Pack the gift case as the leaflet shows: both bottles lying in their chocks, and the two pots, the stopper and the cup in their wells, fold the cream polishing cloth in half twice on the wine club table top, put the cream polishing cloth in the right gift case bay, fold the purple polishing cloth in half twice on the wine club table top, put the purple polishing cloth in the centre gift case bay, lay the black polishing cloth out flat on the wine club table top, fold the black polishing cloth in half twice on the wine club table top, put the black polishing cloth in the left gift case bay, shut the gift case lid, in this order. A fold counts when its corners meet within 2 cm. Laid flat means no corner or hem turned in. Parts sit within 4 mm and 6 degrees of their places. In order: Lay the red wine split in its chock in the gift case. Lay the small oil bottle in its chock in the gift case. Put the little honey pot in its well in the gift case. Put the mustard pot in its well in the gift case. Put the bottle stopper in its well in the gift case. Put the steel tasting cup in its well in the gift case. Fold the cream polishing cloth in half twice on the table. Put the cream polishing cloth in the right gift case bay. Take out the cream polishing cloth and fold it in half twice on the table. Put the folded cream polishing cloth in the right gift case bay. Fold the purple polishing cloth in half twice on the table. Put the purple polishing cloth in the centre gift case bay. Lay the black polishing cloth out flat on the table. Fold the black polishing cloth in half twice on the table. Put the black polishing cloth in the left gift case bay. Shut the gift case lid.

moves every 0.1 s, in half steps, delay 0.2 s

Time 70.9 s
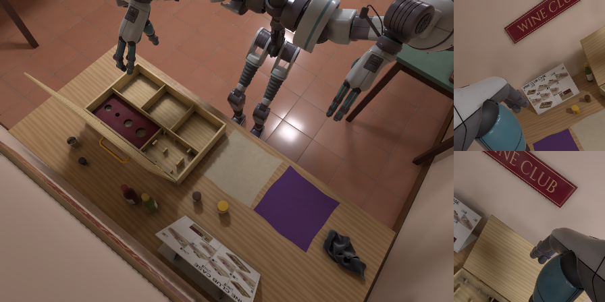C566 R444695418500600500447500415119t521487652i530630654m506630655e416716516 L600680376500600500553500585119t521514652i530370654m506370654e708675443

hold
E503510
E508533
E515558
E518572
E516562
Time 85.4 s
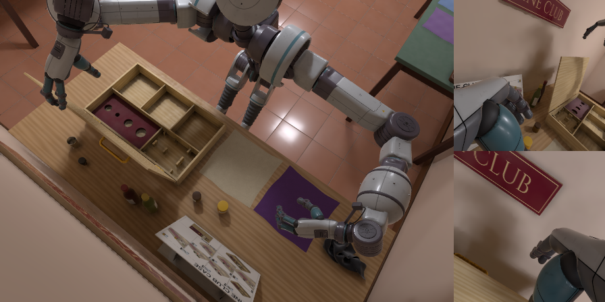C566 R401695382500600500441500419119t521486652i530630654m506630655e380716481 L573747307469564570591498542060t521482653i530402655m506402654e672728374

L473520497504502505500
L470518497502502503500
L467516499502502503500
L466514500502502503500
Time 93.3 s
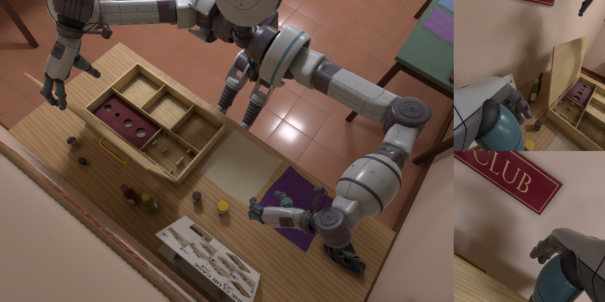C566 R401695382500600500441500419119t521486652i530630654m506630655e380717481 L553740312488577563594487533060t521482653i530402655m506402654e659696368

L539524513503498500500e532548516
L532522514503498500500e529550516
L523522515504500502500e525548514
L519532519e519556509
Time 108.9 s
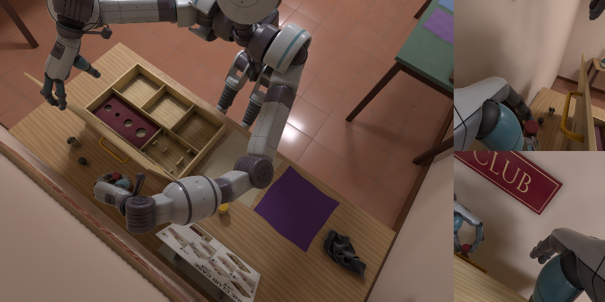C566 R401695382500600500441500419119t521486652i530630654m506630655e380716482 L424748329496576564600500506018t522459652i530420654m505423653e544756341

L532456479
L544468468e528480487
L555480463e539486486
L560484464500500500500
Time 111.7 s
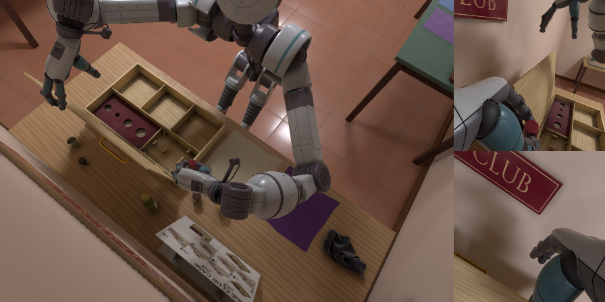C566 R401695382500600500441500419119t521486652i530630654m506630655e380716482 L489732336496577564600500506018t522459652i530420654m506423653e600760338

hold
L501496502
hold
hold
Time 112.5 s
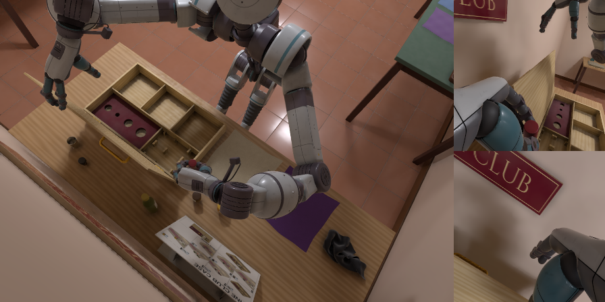C566 R401695382500600500441500419119t521486652i530630654m506630654e380716482 L489731336496577564600500506018t522459652i530420654m506423653e600760338

R525526568499468498500t500503501i500497501e483504592 L492488543498514501500
R527530572499466498500t500503501e485522585 L491488546500516500500
R527530567499466498500t500504501i500497501m500498500e488532575 L492486543500514500500
R529534563500466497500i500497500m500495500e490534571 L492488540500514500500
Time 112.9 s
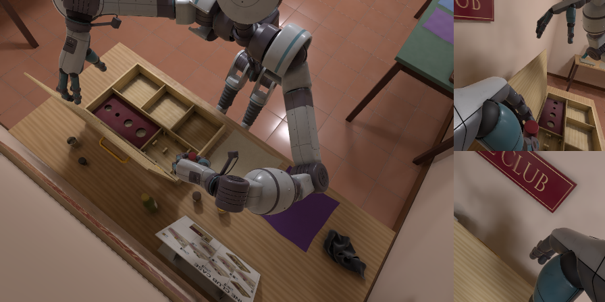C566 R406700393499600500458500409118t521489653i530627654m506629654e377715496 L489730343501577564600501498018t522459652i530420654m506423653e597760337

R530536565500464497500t500506501i500496501m500498500 L493492542500516500500
R528532569500464497500t500501500i500501500m500499500 L493486545500516500500i499525490
R526528570500464497500t500502499i500499499m500497500 L493484545500514500500
R527530567502466499500t500501499i500498499m500495500 L496486545500514500500
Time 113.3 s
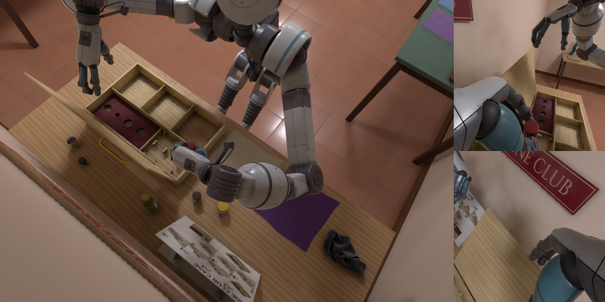C566 R412707406499600500482499402109t522495654i530623655m506625654e375722511 L487728352507578563599501487018t522459652i530420654m506423653e593760337

R530532562502466496500t500503499m500495500 L497488544500516503500
R530532552503468493500i500497500m500495500 L496488542500516503500
R528530539503474488500t500507501i500496501m500498500 L493488542500514500500
R525528521505484479500t500501500i500498500 L492486543500514500500
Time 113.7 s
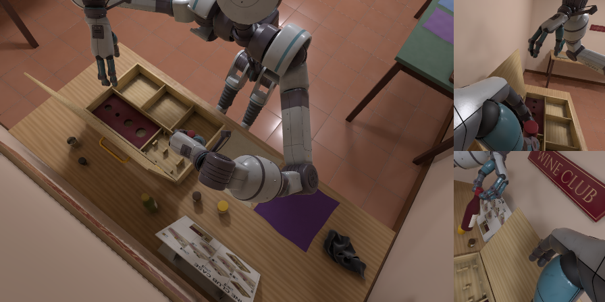C566 R418714419500600500506500400104t522497653i530621654m506621654e375727525 L487726361513578561597502477018t522460652i528420654m506423653e588760336

R523526508508492470500t500503500m500499500 L492486543500514500500
R520526498510496466500t500505500i500498500m500498500e501518509 L492486540500514500500
R521524492510496466500t500501500i500499500 L492488540500514500500
R522522489509496464500m500499500 L492488540500516500500
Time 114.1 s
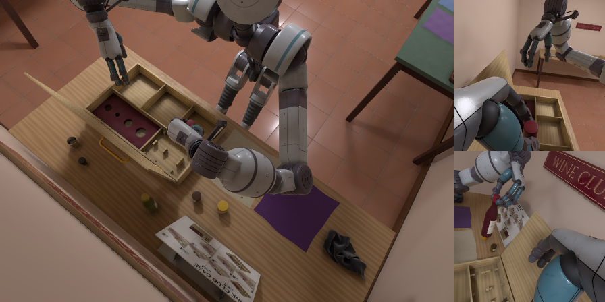C566 R424719423515599504516501401098t522500653i530618655m506619654e376732531 L485724370519579559594502467018t522460652i528420654m506423653e582759336

R525520490509498464500m500498500 L493486542500516500500
R525524490509498464500i500498500m500498500 L493486545500514500500e471492501
R526526491508498467500t500501500i500499500 L493488545500514500500e474492502
R527526493508496467500i500501500 L493488545500514503500
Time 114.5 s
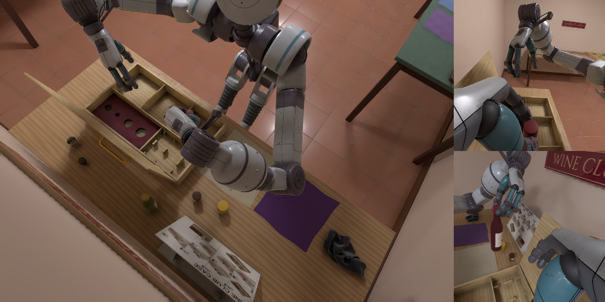C566 R430724421539592511519504402095t522501653i530617655m506617654e376737531 L484721378525579556590502457018t522460652i528420654m506423653e575759336

R526526491508496467500t500506500i500498500m500498500 L493488545500514500500
R525526490507498465500t500501500i500499500 L493486545500514500500
R525528490507498465500i500496500m500497500 L493486542500516500500
R526528491510498466500 L493488545500516500500
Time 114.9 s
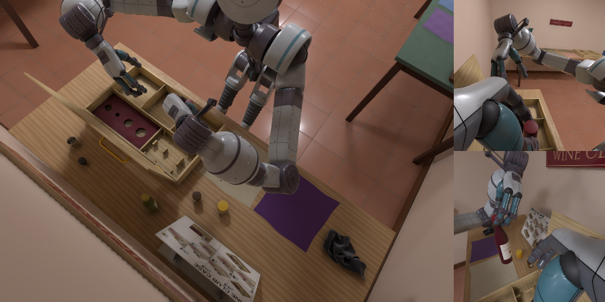C566 R436728420558579517523504403091t522504653i530616655m506615654e377742531 L483719388530579553586502448018t522460652i528420654m506423653e568757336

R526526491510496466500t499500500i500499500 L493488545500514500500
R526526491508496467500t500501500 L493488545498514501500
R524528492508498467500t500505500i500498500m500499500 L493488545500514503500
R524528492508498467500t500501500i500499500 L494488546501514502500
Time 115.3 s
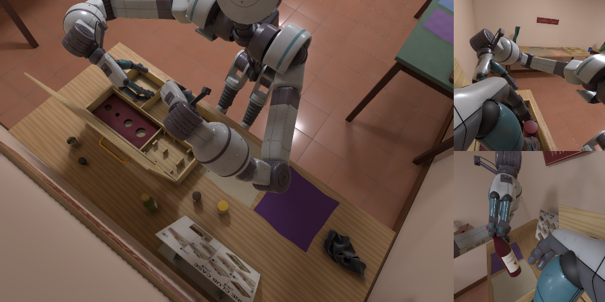C566 R442733418575562523526504404089t521504653i530613655m506612654e378750531 L482717396535580549580502439018t522460652i528420654m506423653e560756337

R526530491509498464500i500501500 L494488546500514500500
R527530490509496464500t500505500i500498500m500497500 L493488545500514500500
R526530491508496467500t500501500i500499500m500499500 L492488543500514500500
R526528491508498467500i500501500e512540499 L493488542500514500500
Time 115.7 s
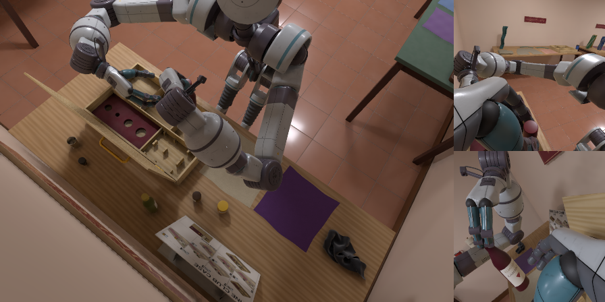C566 R448738416587540528529503404087t521505653i530613655m506612654e380758531 L481715406539581544573502431018t522460652i528420654m506423653e552755339

R527526490510498466500t500505500i500497500m500497500 L495488544498514501500
R529526492510496466500t500499500i500499500m500499500 L495488544498514501500
R529528492508496467500t500499500i500496500m500498500e523564491 L493488542500514500500
R524524492507498475500t500498500e524562492 L496490532500512500500
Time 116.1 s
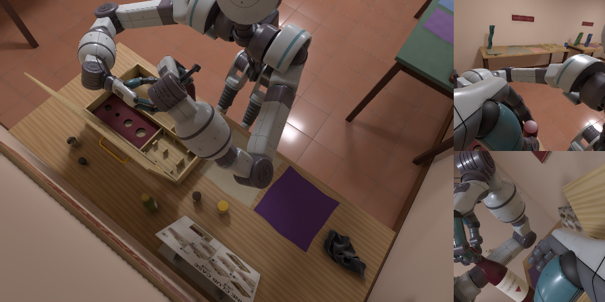C566 R453743414593517532532502405080t521509653i530611655m506609654e382767530 L480713414543581539565502424018t522460652i528420654m506423653e543753341

R516516495504500482500e521550495 L496492522500508500500t504472489i501525490
Re512526499 L501494512
hold
hold
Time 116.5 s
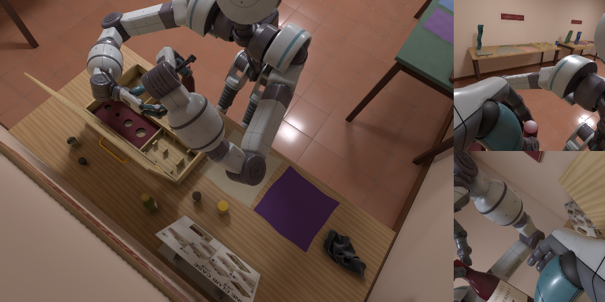C566 R458746413594500533533500406080t521508653i530608655m506608654e387779529 L479712420546581535560501420018t522460652i528420654m506423653e536751343

R502502499
hold
hold
L497498500
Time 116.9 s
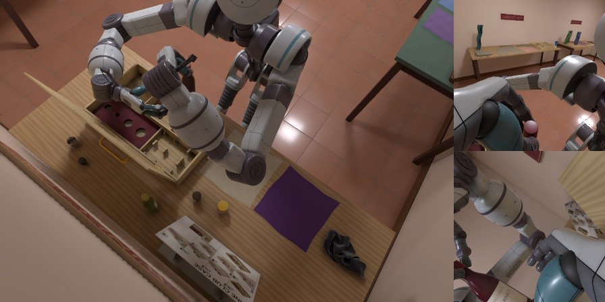C566 R458746413594500533533500406080t521508653i530608655m506608654e387780529 L479712421546581536560501420018t522460652i528420654m506423653e536751343

hold
hold
hold
R511500505
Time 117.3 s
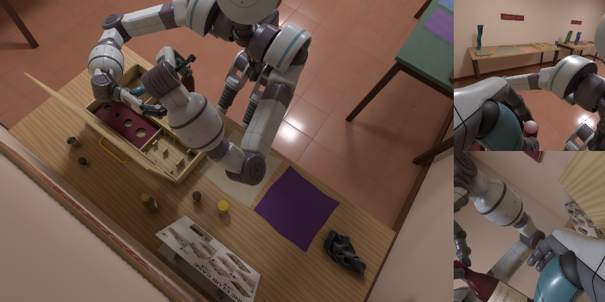C566 R458746413594500533533500406080t521508653i530608655m506608654e387780529 L479712421546581536560502420018t522460652i528420654m506423653e536751343

R523500511500502500500t500505500i500497500m500498500e507512510
R535500517500504500500t500501500i500499500m500499500e509512516 L500498500
R541498519500504500500t500503500i500497500m500496500
R544498520500504500500t500505500i500497500m500498500
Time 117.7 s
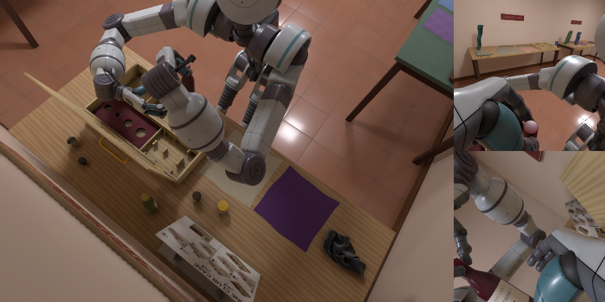C566 R461746414595500533533500405077t521510653i530607655m506608654e388781529 L479712420546581536560502420018t522460652i528420654m506423653e536751343

R544500520500504500500t500513500i500492500m500495500
R544500520502506499500t500501500i500499500m500498500
R543498518t500501500i500499500m500498500
R535500514500504500500t500495500m500499500
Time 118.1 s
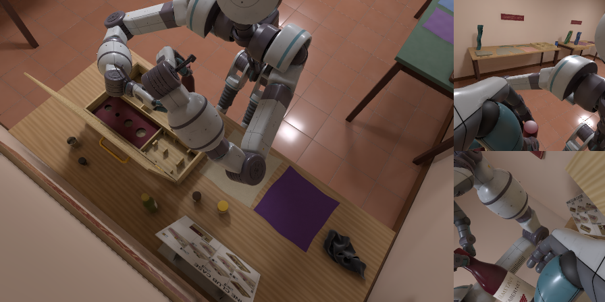C566 R470746418595500530530500405065t522518653i530602655m506604655e389782534 L479712420546581536560502420018t522460652i528420654m506423653e536751343

R524502510
hold
R503500500
hold
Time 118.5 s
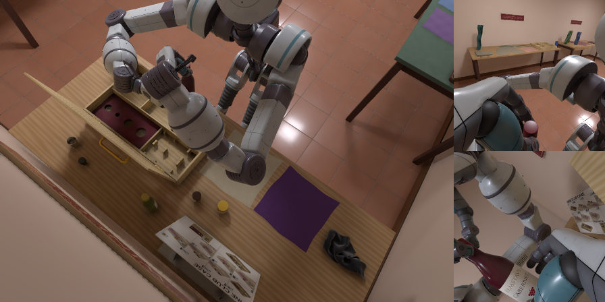C566 R476746421596500528528500404068t521514653i530603655m506603655e389782537 L479712421546581536560502420018t522460652i528420654m506423653e536751343

hold
Rt500502500i500499500m500498500
Rt500505500i500495500m500495500
Rm500495500
Rt500504500i500495500m500495500
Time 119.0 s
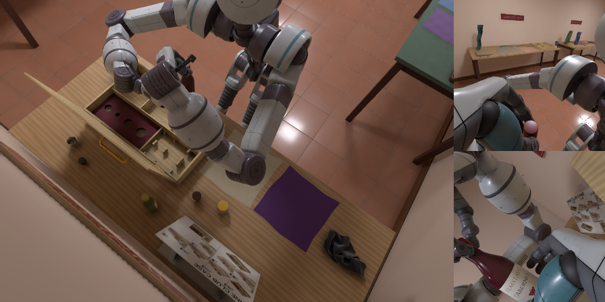C566 R476746421596500528528500404067t521515653i530602655m506602655e389782537 L479712420546581536560502420018t522460652i528420654m506423653e536751343

Rt500500499i500499500m500499500
Rt500508499i500494499m500497499
Rt499500500i500498500m500499500
Rt500502500i500498500
Rt501509499i500493499m500495499
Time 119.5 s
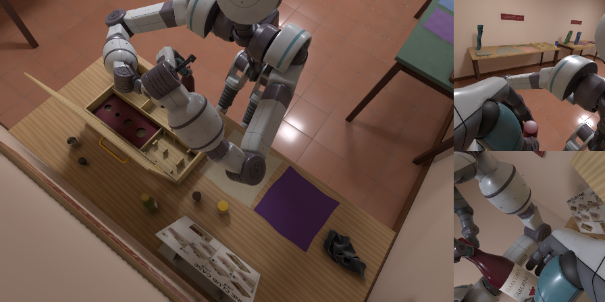C566 R476746421596500528528500404057t522519653i530597655m506597654e389782537 L479712420546581536560502420018t522460652i528420654m506423653e536751343

Rt500501500i500498500m500499500
Rt500502500i500496500m500496500
Rt500497501i500501501m500496501
Ri500501500
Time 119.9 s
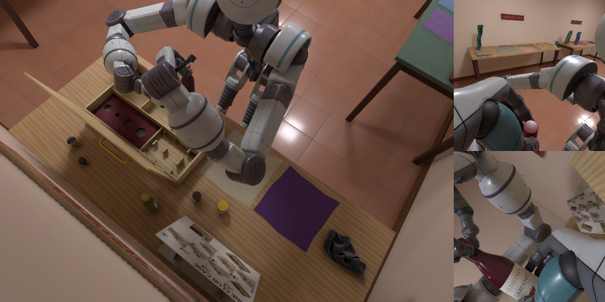C566 R476746421596500528528500404047t522525653i530591654m506593654e389782537 L479712420546581536560501420018t522460652i528420654m506423653e536751343

Rt500502500i500498500m500499500
Rt501518497i500488498m500496498
Rt502532492i500479495m500491497
Rt503537489i500476493m500488496
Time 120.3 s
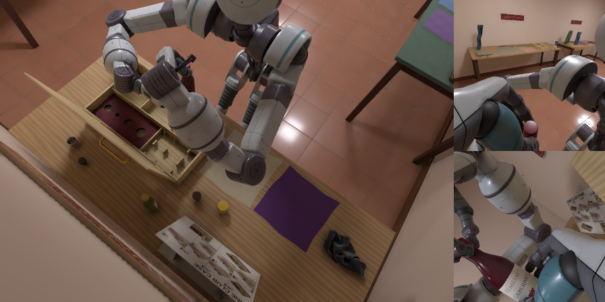C566 R476746421596500528528500404048t522522653i529592655m506590655e389782537 L479712420546581536560501420018t521460652i528420654m506423653e536751343

Rt503533491i500478494
Rt503531492
Rt503532491i500478494m500488497
Rt503535489i500476493
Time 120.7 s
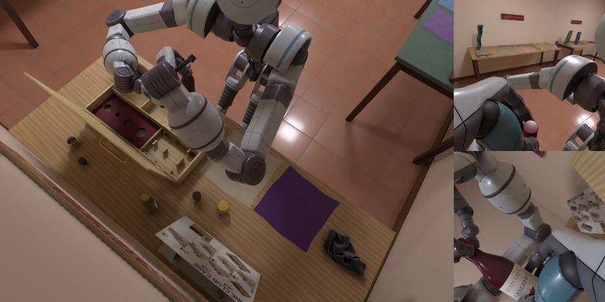C566 R476746421596500528528500404041t521527653i530588654m506589654e389782537 L479712420546581536560501420018t522460652i528420654m506423653e536751343

Rt504536489m500488496 L500500500t503479493i501519494m500505498
Ri499476493 Lt501493498i500507498m500502499
Lt500501500i499500500m500499500
Li499499500
Lm500498500
Rt504534490i500477494m501489497 Lt500500499i500499500m500498500
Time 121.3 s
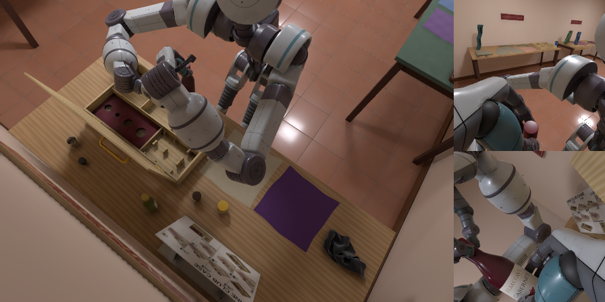C566 R476746421596500528528500404041t521527653i529588654m506588654e389782537 L479712420546581536560501420021t521462652i528419654m506423653e536751343

Lt500502500i500498500m500496500
Lt500509500i500493499m500493500
Rt504533490i500478494 Lt500513501i501489500m500490501
Rt504532491i500479494 Lt500514501i501487500m500488501
Rt504531491m500489497 Lt500511501m500490501
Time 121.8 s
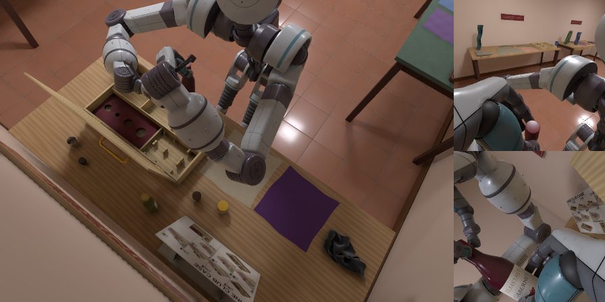C566 R476746421596500528528500404041t521527653i529588654m506589654e389782537 L479712420546581536560502420031t521467652i528414654m506417653e536751343

Ri500480495 Li501496500
Rm500490497 Li501500500m500497500
hold
hold
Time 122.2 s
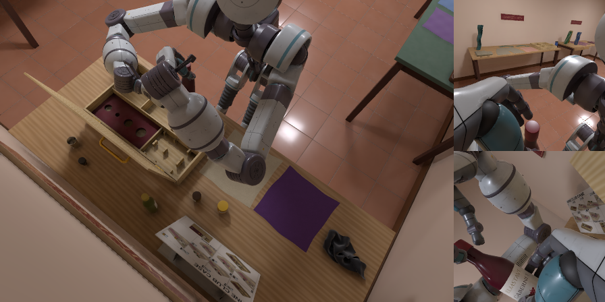C566 R476746421596500528528500404041t520527653i529588655m506589654e389782537 L479712420546581536560502420055t521480653i530403654m506405654e536751343

Rt504530492
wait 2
L488474494t500501500i500499500m500498500
L478450486
L471436481t500502500i500498500m500497500
L474444482
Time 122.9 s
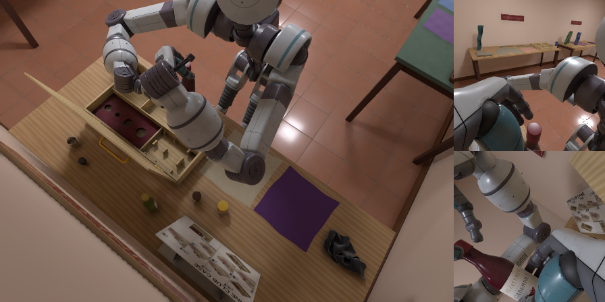C566 R476746420596500528528500404041t520527653i529588655m506589654e389782537 L477709419546581536560502420056t521480653i530404654m506404654e535750343

L485462489m500499500
hold
hold
L502500499
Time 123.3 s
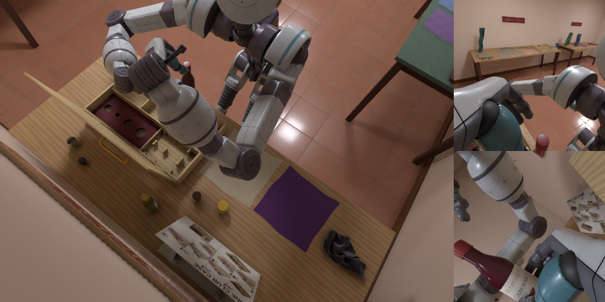C566 R476746421596500528528500404041t520527653i529588655m506589654e389782537 L473699417546581536560502420060t521482653i530402654m506401654e530741344

hold
hold
Rt505529492i500481495
hold
R500500500501500502500 L502500499
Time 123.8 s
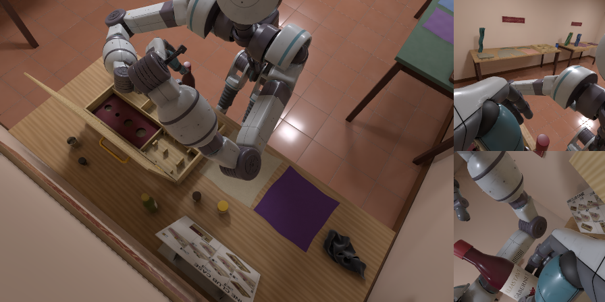C566 R476746421596500528528500404041t520527653i529588655m506589654e389782537 L473699416546581536560502420060t521482653i530402654m506401654e530741344

R497504500505502506500 L509504486500498500500
R493510497507504513500 L520508470500492500500
R489518495509504519500e483456507 L533514456502486499500e560514477
R489522491510506525500e479450505 L540516446500484497500
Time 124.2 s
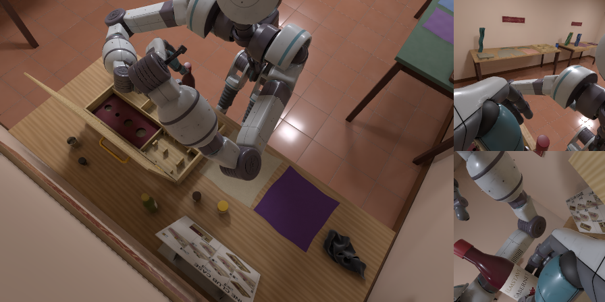C566 R476747421596501527527502404041t521527653i529588655m506589654e389780537 L474699416546581536560501420060t521482653i530402654m506401654e530741344

R486522491513506528500 L542518442500484497500
R485522493513506528500 L540518443500484497500
R483522493513506528500 L537518446500482497500
R485524493513506528500 L537520446500482497500
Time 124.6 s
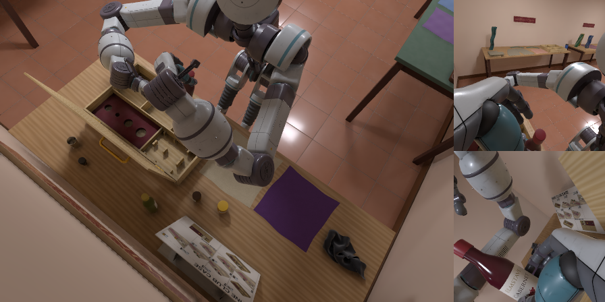C566 R474752419596515524522513403041t521527653i529588655m506589654e385772538 L481703405543580541568501427060t521482653i530402654m506401654e544745339

R487524492512506526500 L539518445500484497500
R487522492512506526500 L542520445500484497500
R487524492513504528500 L542518445500484497500
R487524492513504528500t504530492i500480494 L540520446500482497500
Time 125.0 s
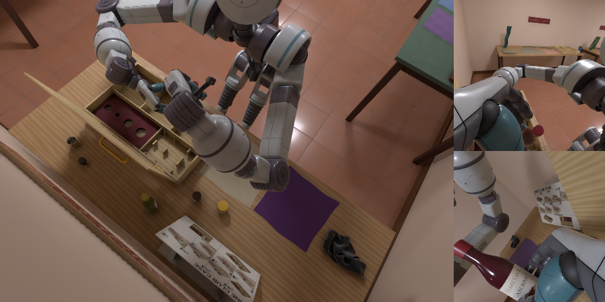C566 R470758417593530522515525404041t521527653i529588655m506588654e383764537 L488707394539579547577500436060t521482653i530402654m506401654e559749336

R485524493513506528500 L540518446500482497500
R485522493513506528500 L540518446499484496500e575506498
R486522495512506526500 L542518445499484496500
R487522492512504526500 L540520443500484497500
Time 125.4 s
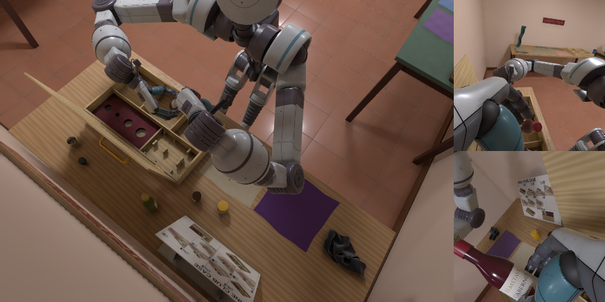C566 R467764416586546522505536407041t521527653i529588654m506588654e381760534 L497710383534578552584499446060t521482653i530402654m506401654e574753335

R489522491513504528500 L540520443500482497500
R487522489513504528500 L539520445500482497500e581492506
R487524489511506529500 L537522446500484497500e589478507
R489524491512506526500 L532528449500484497500e579486510
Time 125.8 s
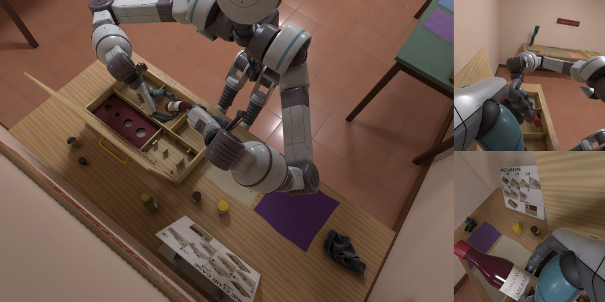C566 R464770415577559524494545411041t522527653i529588654m506588654e379757528 L505714372529577556590497457060t521482653i530402654m506401654e589754335

R490524493512504526500 L525534452500484497500
R489524491513504528500 L519542454500484497500
R487524489513506528500 L513548453500484497500
R489524488513506528500e496484451 L510556456500484497500
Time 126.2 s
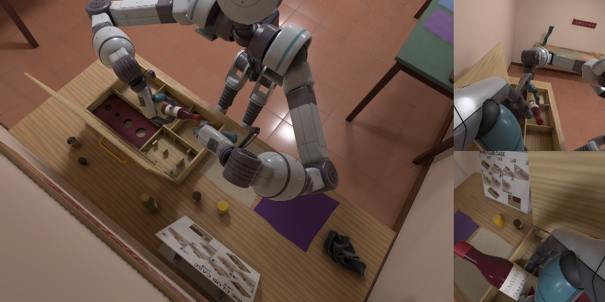C566 R461775413566570527481550415041t522527653i529588654m506588654e378755520 L511720361524576560595496468060t521482653i530402654m506401654e604753337

R490526490513504528500 L508556460500484500500
R489524491513504528500 L508554460499484498500
R489526491512504526500 L505552459499484498500
R489526491512504526500t501529492 L505552459500484497500
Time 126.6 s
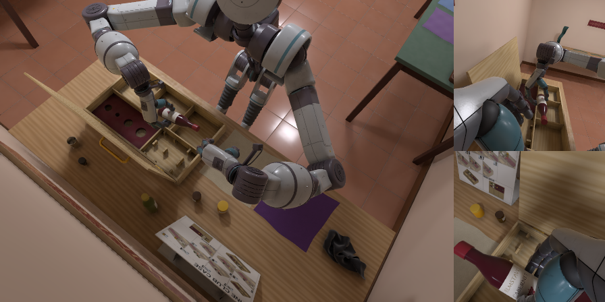C566 R458781411552579531468552421040t523527653i529588654m506588654e377752510 L513731352518575563598494479060t521482653i530402654m506401654e613756340

R489530491513504528500 L505552459502484499500
R490534490512506526500 L505556459502484499500
R492540489509504519500 L508556460499484498500
R490552490507502513500t501517495i500489498m500492499 L511556460499484498500
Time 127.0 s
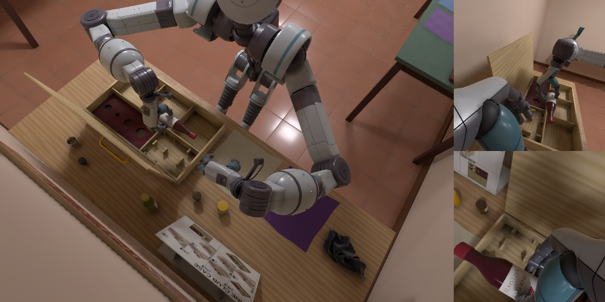C566 R454788409538585537455552427040t522528653i529588654m506588654e378751500 L514742344512574566599493490060t521482653i530402654m506401654e620760343

R487562489t498479506i501514505m500505503 L509554461499482498500e537506517
R498498501500500500500t498478507m500506503 L498498504500500500500e499500498
L494474519
hold
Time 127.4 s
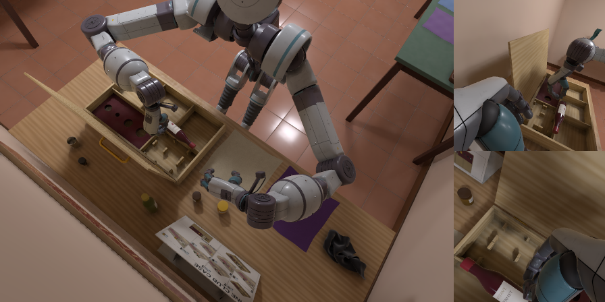C566 R452798407530586541448551431002t523552648i529571651m506578652e379754494 L515753336505574567600492502060t521482653i530402654m506401654e626762346

hold
hold
hold
hold
